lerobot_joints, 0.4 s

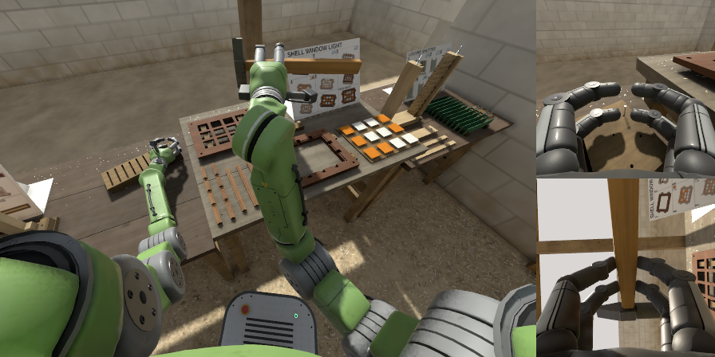R joints -45 5 62 92 111 89 -11, 565 51 1224, 100 6 -1, -1 1 -100, 19, tips 18 -16 145, 18 19 146, -18 18 146, -18 -14 145. L joints 35 23 9 57 83 -25 17, 727 541 812, 97 24 -11, 23 -97 -3, 11, tips 18 14 131, 18 -14 130, -18 -14 131, -18 14 131. Torso joints 572. Base. Head 6 53. Camera 107 10 1411, 60 6 -80, 10 -99 0
{"right_j1.pos": -45.0, "right_j2.pos": 4.9, "right_j3.pos": 61.8, "right_j4.pos": 92.0, "right_j5.pos": 110.6, "right_j6.pos": 88.8, "right_j7.pos": -11.0, "right_grip.pos": 15, "right_thumb_x.pos": 18.4, "right_thumb_y.pos": -15.9, "right_thumb_z.pos": 145.3, "right_index_x.pos": 18.4, "right_index_y.pos": 18.7, "right_index_z.pos": 145.5, "right_middle_x.pos": -18.4, "right_middle_y.pos": 17.6, "right_middle_z.pos": 146.0, "right_ring_x.pos": -18.4, "right_ring_y.pos": -13.7, "right_ring_z.pos": 145.2, "left_j1.pos": 35.1, "left_j2.pos": 23.5, "left_j3.pos": 9.0, "left_j4.pos": 56.6, "left_j5.pos": 82.8, "left_j6.pos": -25.4, "left_j7.pos": 16.9, "left_grip.pos": 9, "left_thumb_x.pos": 18.4, "left_thumb_y.pos": 13.7, "left_thumb_z.pos": 130.9, "left_index_x.pos": 18.4, "left_index_y.pos": -13.6, "left_index_z.pos": 130.5, "left_middle_x.pos": -18.4, "left_middle_y.pos": -13.5, "left_middle_z.pos": 130.7, "left_ring_x.pos": -18.4, "left_ring_y.pos": 14.1, "left_ring_z.pos": 130.7, "t1.pos": 571.9, "forward.pos": 0.0, "left.pos": 0.0, "turn_left.pos": 0.0, "pan.pos": 5.8, "tilt.pos": 52.7}

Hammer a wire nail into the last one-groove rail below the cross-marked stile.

{"right_j1.pos": -45.0, "right_j2.pos": 4.9, "right_j3.pos": 61.8, "right_j4.pos": 92.1, "right_j5.pos": 110.6, "right_j6.pos": 88.9, "right_j7.pos": -10.9, "right_grip.pos": 3, "right_thumb_x.pos": 18.7, "right_thumb_y.pos": 11.6, "right_thumb_z.pos": 130.3, "right_index_x.pos": 17.4, "right_index_y.pos": -25.3, "right_index_z.pos": 115.0, "right_middle_x.pos": -19.4, "right_middle_y.pos": -24.3, "right_middle_z.pos": 119.0, "right_ring_x.pos": -19.4, "right_ring_y.pos": 26.3, "right_ring_z.pos": 119.2, "left_j1.pos": 34.6, "left_j2.pos": 29.1, "left_j3.pos": 3.5, "left_j4.pos": 53.5, "left_j5.pos": 90.2, "left_j6.pos": -24.0, "left_j7.pos": 7.6, "left_grip.pos": 9, "left_thumb_x.pos": 18.4, "left_thumb_y.pos": 13.5, "left_thumb_z.pos": 130.8, "left_index_x.pos": 18.4, "left_index_y.pos": -13.8, "left_index_z.pos": 130.8, "left_middle_x.pos": -18.4, "left_middle_y.pos": -14.1, "left_middle_z.pos": 131.0, "left_ring_x.pos": -18.4, "left_ring_y.pos": 14.1, "left_ring_z.pos": 131.1, "t1.pos": 572.0, "forward.pos": 0.0, "left.pos": 0.0, "turn_left.pos": 0.0, "pan.pos": 5.8, "tilt.pos": 52.7}
